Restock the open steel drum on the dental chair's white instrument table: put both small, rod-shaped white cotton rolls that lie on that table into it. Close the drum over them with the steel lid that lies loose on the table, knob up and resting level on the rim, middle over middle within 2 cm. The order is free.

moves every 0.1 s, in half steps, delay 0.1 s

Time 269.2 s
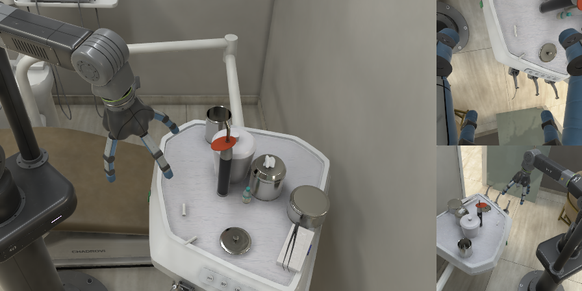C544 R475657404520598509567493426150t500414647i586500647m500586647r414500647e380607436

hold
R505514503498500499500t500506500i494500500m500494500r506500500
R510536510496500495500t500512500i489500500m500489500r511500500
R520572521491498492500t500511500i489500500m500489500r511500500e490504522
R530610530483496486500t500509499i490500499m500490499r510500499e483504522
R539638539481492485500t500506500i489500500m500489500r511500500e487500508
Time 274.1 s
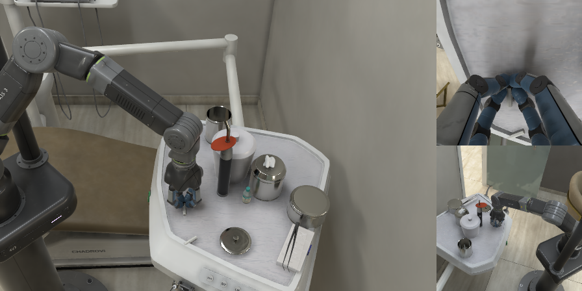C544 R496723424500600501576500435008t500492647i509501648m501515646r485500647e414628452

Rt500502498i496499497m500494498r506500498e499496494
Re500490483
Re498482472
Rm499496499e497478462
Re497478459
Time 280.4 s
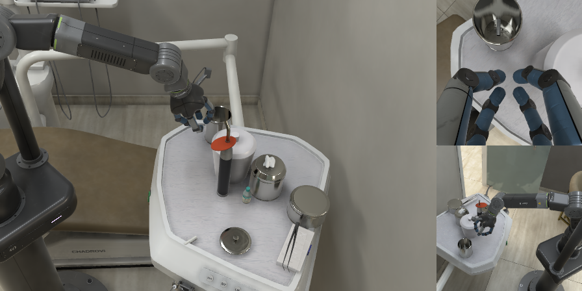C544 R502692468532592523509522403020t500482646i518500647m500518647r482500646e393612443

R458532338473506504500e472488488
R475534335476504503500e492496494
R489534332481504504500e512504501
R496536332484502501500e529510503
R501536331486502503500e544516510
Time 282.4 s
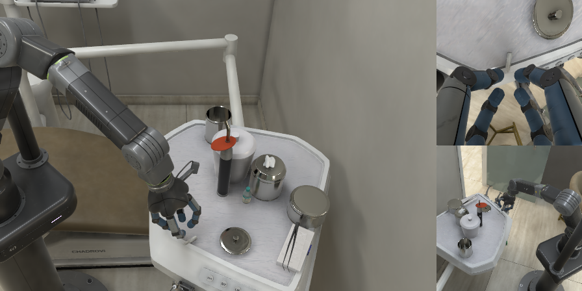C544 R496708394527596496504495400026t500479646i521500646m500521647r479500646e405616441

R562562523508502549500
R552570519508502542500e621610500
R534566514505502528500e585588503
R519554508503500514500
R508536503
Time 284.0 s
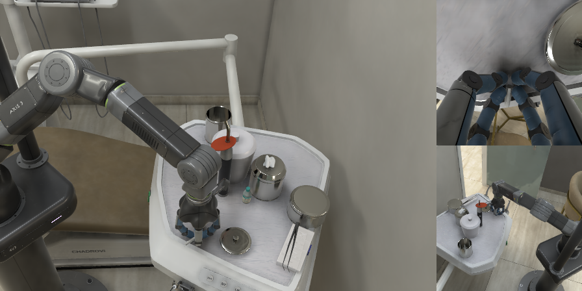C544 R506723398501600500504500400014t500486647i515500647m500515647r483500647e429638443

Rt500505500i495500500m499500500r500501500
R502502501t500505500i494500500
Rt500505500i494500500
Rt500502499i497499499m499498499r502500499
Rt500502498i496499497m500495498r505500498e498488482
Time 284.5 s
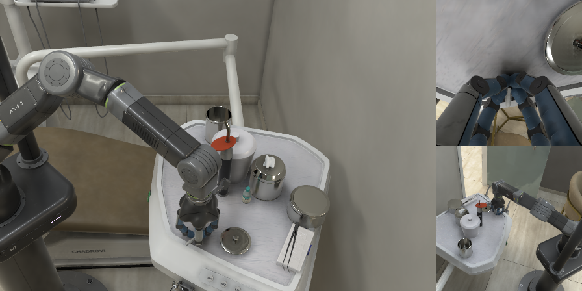C544 R506723398501600500504500400007t500492648i509501648m500515647r484500647e429638443

Re493478471
Rt500503498i495499497m499495498r506501498e490472462
Rt500503499i495499498e491472460
R497496498
R492482494
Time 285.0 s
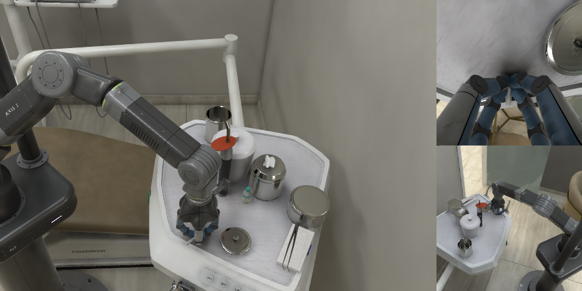C544 R506723398500600500504500400004t500493647i509501647m501513646r486499646e428634438

R476462496e476478510
R454434510499500494500e449464540
R435420535501500488500e417446562
R424426565501500481500
R420440588501500477500e358416538
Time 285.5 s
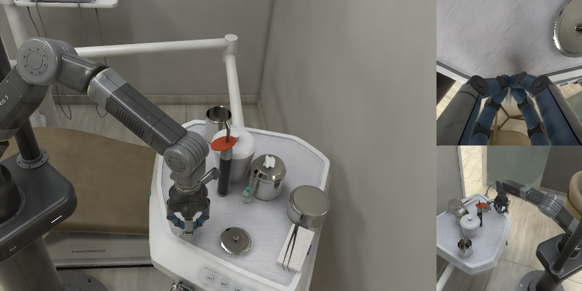C544 R499713400504600500504499400004t500493647i509501647m501513646r487499646e421628441

R430454610506500473500e345410501
R445460627510498468500e345412462
R467462640517498468500e366432452
R494460654523496470500e401456464
R520458659528496473500
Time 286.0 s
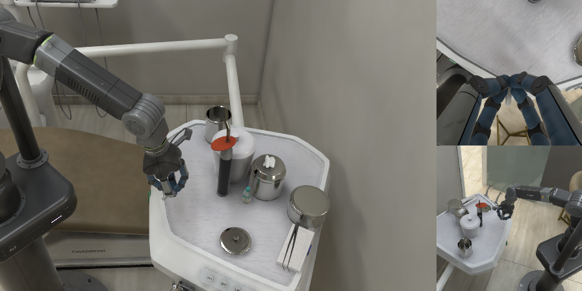C544 R488704423524597505505504400004t500493647i509501647m501513646r487499646e393612442

R542456662532496481500e483494496
R555456661534494489500e515504503
R563454659536494493500e535512509
R564454658532494495500e544516513
R565456656529494496500e548520518
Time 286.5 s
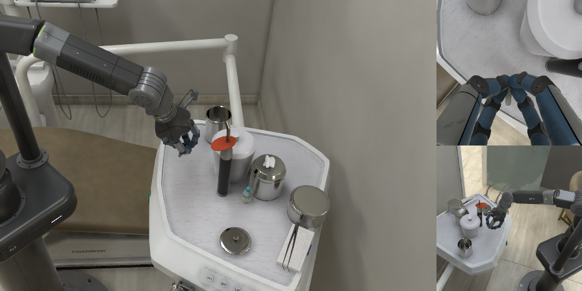C544 R497695454534590526510524403004t500493647i509501647m501513646r487499646e388610441

R559460644524496497500e547522520
R548468618e540522520
R533478583510498500500
R519488547
R510494521
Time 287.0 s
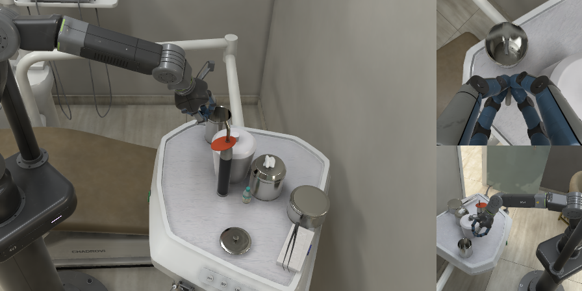C544 R507688479534586538512536407004t500493647i509501647m501513646r487499646e397614445

hold
hold
hold
hold
R516500518
R533502537499500502500
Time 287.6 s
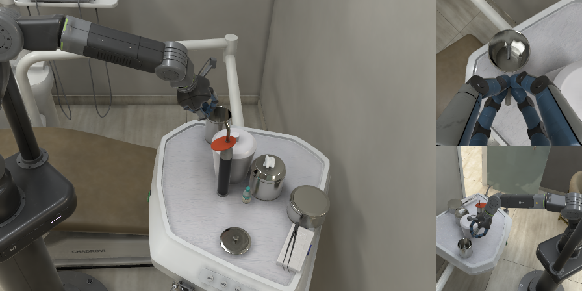C544 R508688481534586539513536408004t500493647i509501647m501513646r487499646e398615446

R555512562496500502500e550558568
R567524572495500504500e561582588
R560544568e556588592
R543558554e542580577
R526560532
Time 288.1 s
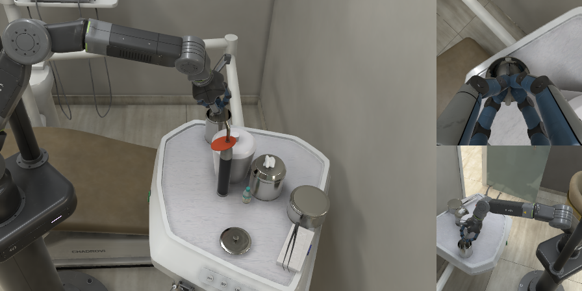C544 R518692492532587536511535407004t500493647i509501647m501513646r487499646e407626457

R513552516
R505534506
hold
hold
hold
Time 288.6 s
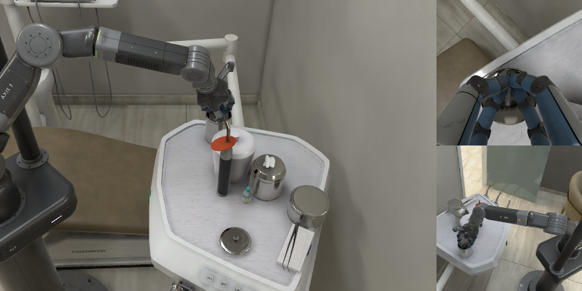C544 R520700495532587536512534407004t500493647i509501647m501513646r487499646e410633464

hold
hold
R500500500t500501499i496499498r503501499
Rt500496500i502499499m499500500r500501500
Rt500491500i507499500m499504500r497501500
Rt500490500i509499500m499505500r496501500
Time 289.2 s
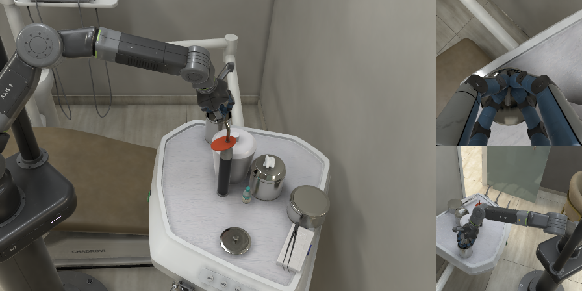C544 R520700495532587536512535407005t500492647i509501647m501513646r486499647e410633464

Rm499505500r496501500
Rm499503500
hold
hold
hold
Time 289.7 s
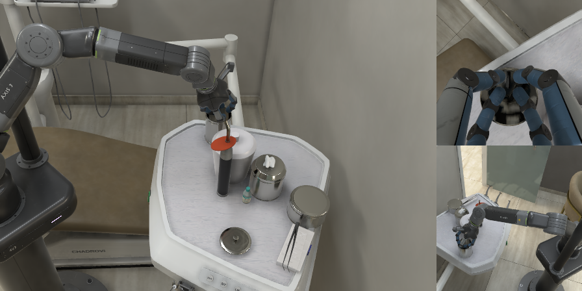C544 R520700495532587536512535407020t500482647i518500647m500518646r482500647e410633464

Re503490485
Re505482475
Re506478466
Re508478464
R498492499e506478463
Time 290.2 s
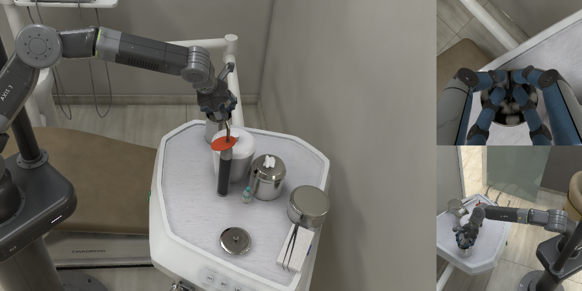C544 R521700495532587536512535407021t500482647i518500647m500518646r482500647e410631461

R495472494e498474464
R485452480500502500500e484466467
R463438451501506503500e460450463
R443442420501514506500e438438456
R422456391502530511500e421428441
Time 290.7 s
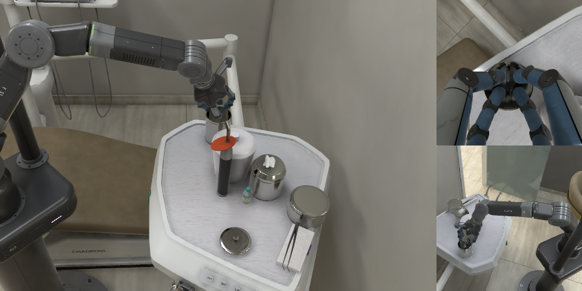C544 R517693490533587536510535407021t500482647i518500647m500518646r482500647e409625454

R412476374503546517500e413428433
R404490364505562521500e407436437
R401500362507572524500e407446441
R402504360510582524500
R409508356510590524500
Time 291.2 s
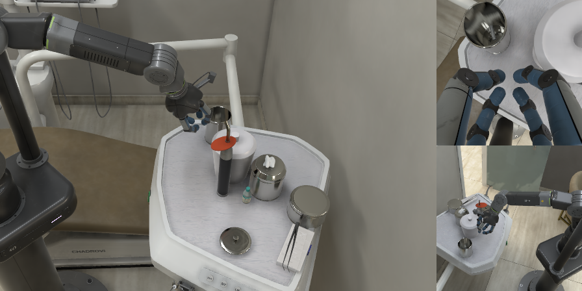C544 R500689465534590527474537411021t500482647i518500647m500518646r482500647e392612443

R426514350510596521500
R451522345511598520500
R486528343510600517500
R522530350511596512500
R551530368509586508500e570532575
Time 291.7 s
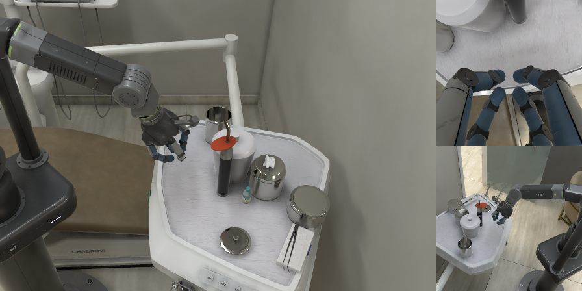C544 R490692436535593513422536449021t500482647i518500647m500518646r482500647e380606431

R571530386507576505500e591538562
R585534393506570502500e610550551
R598538392507568500500e625562540
R604542387507560500500e636572525
R608542385506548499500e635578500
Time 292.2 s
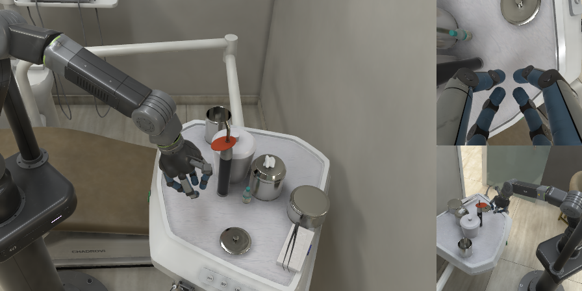C544 R505698413535594499406535496021t500482647i518500647m500518646r482500647e397614443

R595538396504532498500e619570482
R578530418e591556473
R552520446e559538475
R528512470
hold
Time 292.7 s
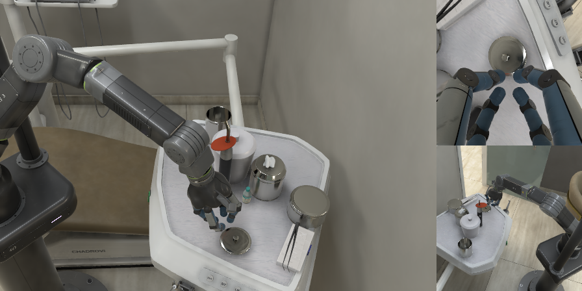C544 R520704396534594495407535514021t500482647i518500647m500518646r482500647e419627441

hold
hold
hold
Rt500486500i505500500m500493500r495500500
Rt500484501m500485492
Rt500473505m500485492
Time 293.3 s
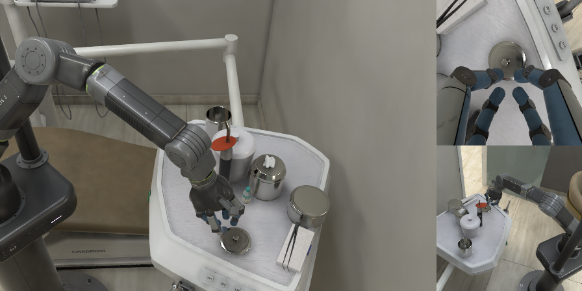C544 R522705395535594495408535514025t500475647i520500647m500516647r480500647e421628440

Rt500473503m500485491
Rt500473501m500486490
Rt500475499m500487490
Rt500482499m500487489
Rt500487499m500488489
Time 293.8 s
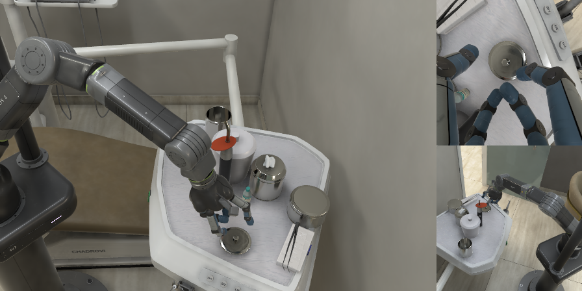C544 R522705395535593495408535514042t500435650i523500647m500493631r477500647e421627440

Rt500489499m500489488
Rt500491499m500492489
Rt500491498m500495491
Rt500491498m500497493
Rt500491498m500498494
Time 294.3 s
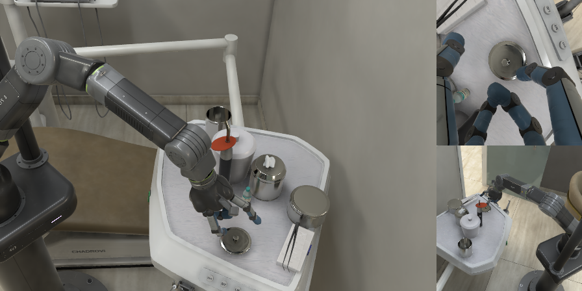C544 R522705395535593495408535514046t500418648i523500647m500480616r477500647e421627440

Rt500494498m500499494
R503502499m500499494
R516518501m500499494
R530540501m500500495
R542564499m500500495e548552504
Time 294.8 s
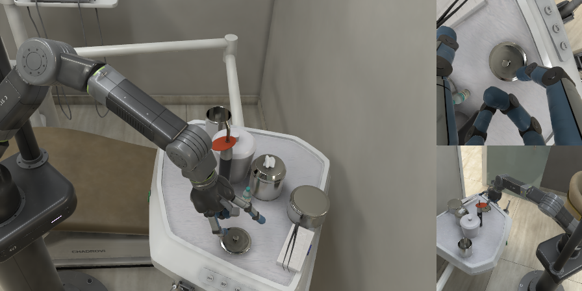C544 R523706395535593495408535514051t500411646i523500647m500478607r477500647e421628440

R546578497m500500495e554562506
R536572498m500500495
R523556499m500501495
R510534500m500501495
Rm500501495
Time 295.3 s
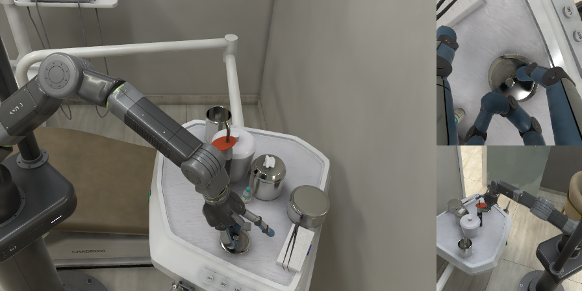C544 R530718394535594495407535514052t500411646i523500647m500479599r477500647e430638441

Rm500501496
R500502500
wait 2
Ri493500501r507500501
hold
Ri493500500r507500500
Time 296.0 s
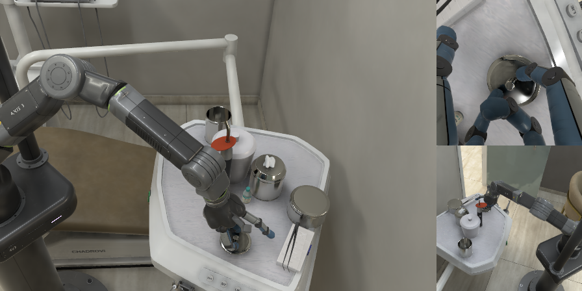C544 R530720394535593495408535514053t500411646i522500647m500480594r477500647e431639441

Ri493500500r507500500
Ri493500500r508500499
Ri492500499r508500499
Ri490500497r507500498
Ri488500496r511500497
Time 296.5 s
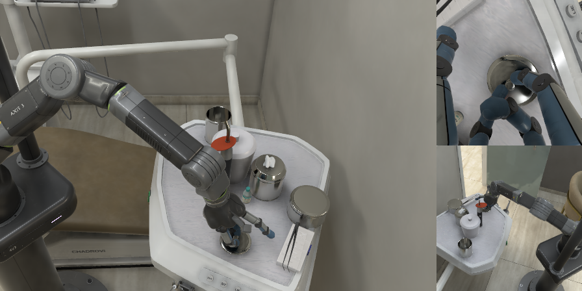C544 R530720394535593495408536514053t500411646i513500649m500480594r487500648e431638441

Ri487500494r512500496
Ri485501492r513500494
Ri484501492r516500492
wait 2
R500486500
R496468502
R477442516499498502500
R452422535499494502500e443444519
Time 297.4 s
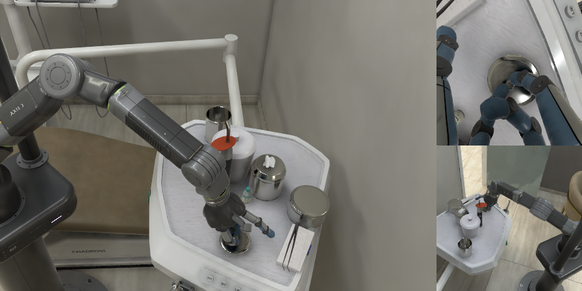C544 R530718394535594495407535514053t500411646i512501649m500480594r488500649e430638441

R417422557499484502500e410420528
R388432579499474504500e384406528
R369450592500464507500e367404518
R360462598500456507500e356408501
R362472599500452507500e354412473
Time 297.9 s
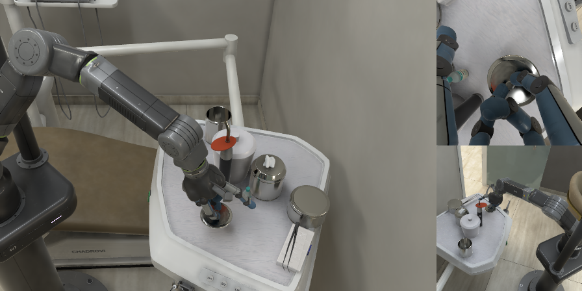C544 R514705406534594498406534503053t500411646i512501649m500480594r488500649e413624446

R367474598500450507500e356420448
R384474610501448506500e370434431
R403470628501444506500e389450424
R438468647501442503500e431470445
R479464658502440501500e475492488
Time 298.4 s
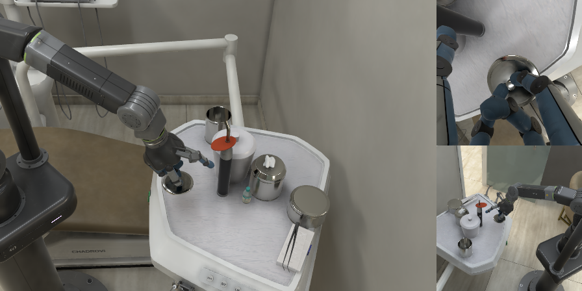C544 R490699426530595509410532472053t500411646i512501649m500480594r488500649e386608437

R519462663503442499500e517512536
R549462662504444498500e549524553
R570464659504448498500e572532551
R583466656505452496500e587540547
R593470648505462496500e596554554
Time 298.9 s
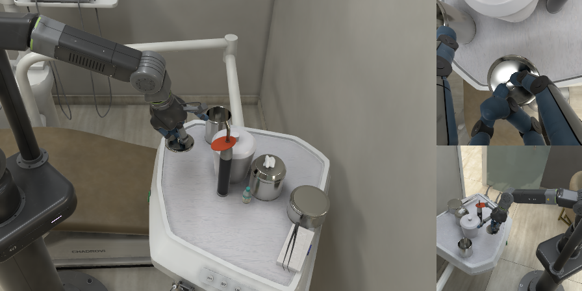C544 R492691458525595520427532440053t500411646i512501649m500480594r488500649e388610440

R602474638505470496500e599574575
R596482614e593582580
R581490587e578580570
R555494557501494498500e552558548
hold
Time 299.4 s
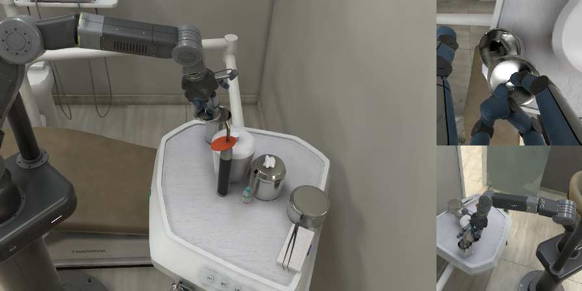C544 R510686483522594527440534428053t500411646i512501649m500480594r488500649e406623454

hold
hold
hold
hold
R509510511
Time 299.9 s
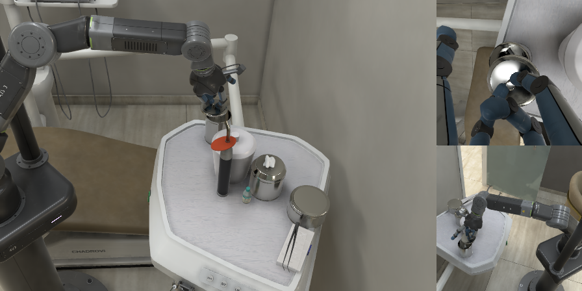C544 R514686487522594527442535427053t500411646i512501649m500480594r488500649e410627457

R519522522e517530524
R524536529e522544535
R522542527e520546538
R515538520
R509532511
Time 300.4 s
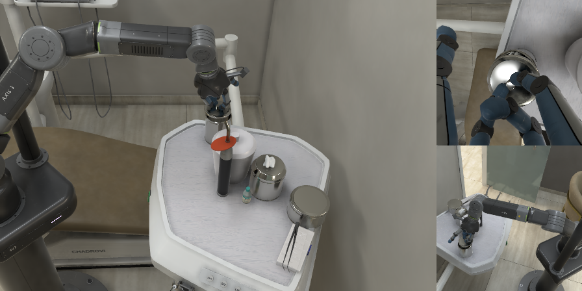C544 R517691491522594527441535427053t500411646i512501649m500480594r488500649e413633461

R505524503
R502520501
R500514500
hold
hold
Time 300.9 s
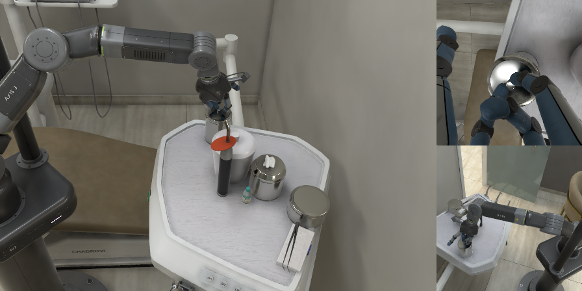C544 R518696492522594527442535427053t500411646i512501649m500480594r488500649e413635463

hold
hold
Ri507500500r493500500
hold
Ri507500500r493500500
Ri507500500r493500500
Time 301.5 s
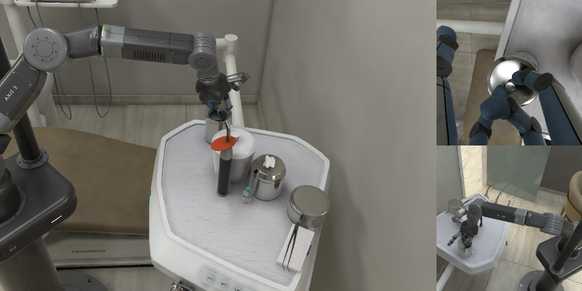C544 R518696492522594527442535427053t500411646i516501649m500480594r483500649e413635464

Ri507499499r493500499
Ri507499499r493500499
Ri507499499r493500499
Rr496500499
Ri503500499
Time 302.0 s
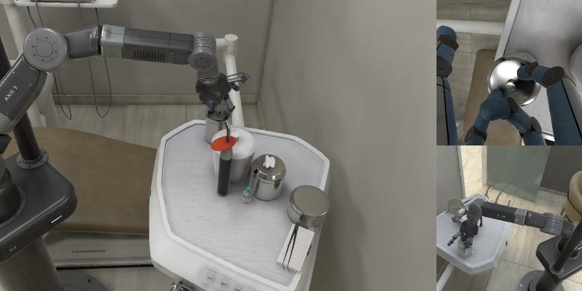C544 R518696492522594527442535427053t500411646i526500647m500480594r474500648e413635464

hold
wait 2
Re501492491
Re502486482
Re504480473
Re504480469
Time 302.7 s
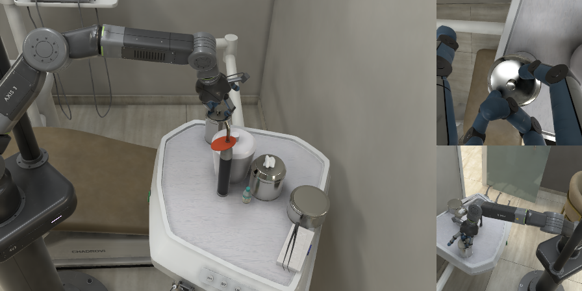C544 R518696492522594527442535427053t500411646i527500647m500480594r473500647e414635463

Re504480469
R497486498e501478470
R492470497e495476472
R476444489
R457424481
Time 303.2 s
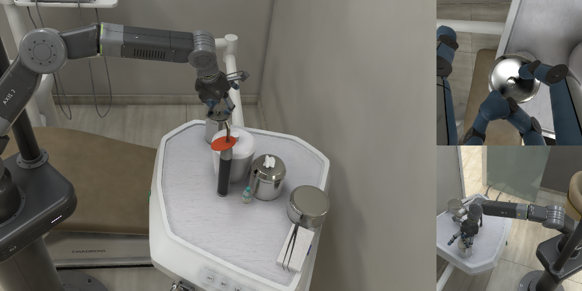C544 R517694491522594527442535427053t500411646i527500647m500480594r473500647e414631457

R437412469
R422412461e423430457
R426426464e430434447
R438444470e443448449
R457466481
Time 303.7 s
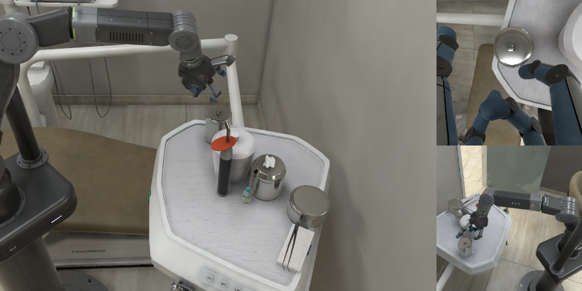C544 R506679486522593528442536427053t500411646i527500647m500480594r473500647e403619450

hold
hold
hold
R500498500
hold
hold
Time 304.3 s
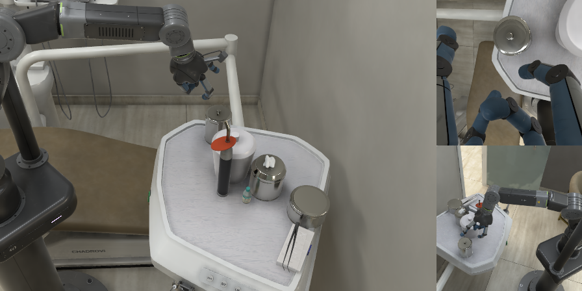C544 R501675483522594527442535427053t500411646i527500647m500480594r473500647e398615446

hold
hold
hold
hold
hold
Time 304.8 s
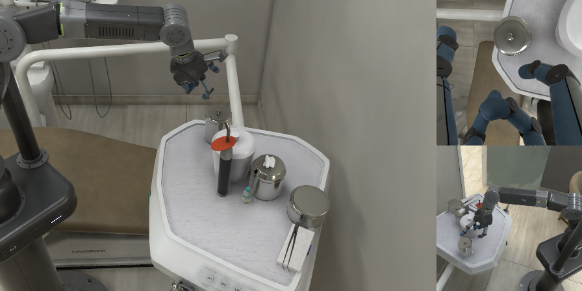C544 R501675483522594527442535427053t500411646i527500647m500480594r473500647e398615446

hold
hold
hold
hold
hold
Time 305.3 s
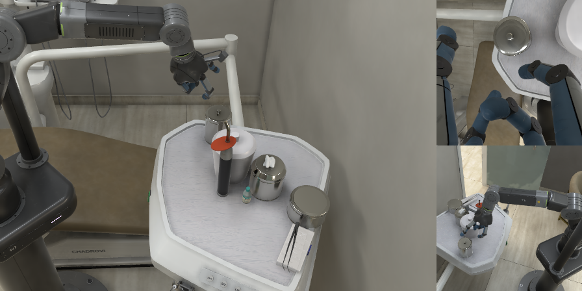C544 R501675483522594527442535427053t500411646i527500647m500480594r473500647e398615446

done
